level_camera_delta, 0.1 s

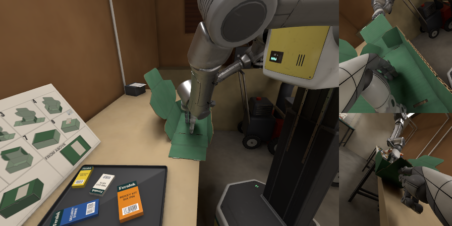R 195 384 1003, -23 87 -43, -41 -49 -77, 0, tips 31 105 101, 35 143 117, 6 37 82, -11 34 77. L 91 395 674, -1 100 1, -12 1 -99, 68, tips 12 -9 134, 25 -93 135, 7 -93 136, -11 -93 132. Camera 1263, -2 43 90, 100 4 0

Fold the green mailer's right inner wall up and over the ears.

R487496493497493501500t500500500i493504496m500500500r500500501 L500510499498500499499t500497500i500500500m500497502r500500500
